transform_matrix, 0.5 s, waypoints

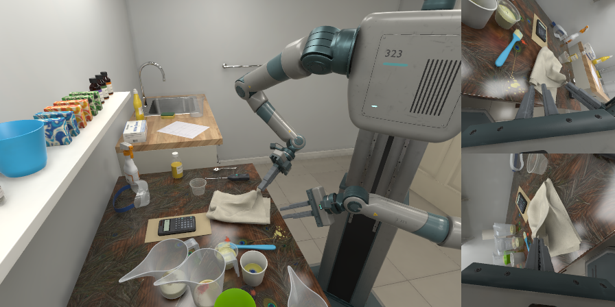R 87 -399 899, 80 -22 -56, -54 18 -83, 2. L 160 -260 881, 7 -82 -56, -35 -55 76, 19. Camera 862 -38 1508, -73 -50 -46, -56 83 0
right matrix: -0.278 -0.536 0.797 0.087 -0.960 0.177 -0.215 -0.399 -0.026 -0.825 -0.564 0.899; gripper: 0.002
left matrix: 0.932 -0.355 0.068 0.160 -0.148 -0.547 -0.824 -0.260 0.330 0.758 -0.562 0.881; gripper: 0.019

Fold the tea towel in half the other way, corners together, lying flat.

right matrix: -0.194 -0.602 0.775 0.109 -0.981 0.142 -0.135 -0.399 -0.029 -0.786 -0.617 0.915; gripper: 0.000
left matrix: 0.714 -0.672 0.197 0.156 -0.281 -0.532 -0.799 -0.274 0.642 0.515 -0.568 0.864; gripper: 0.035
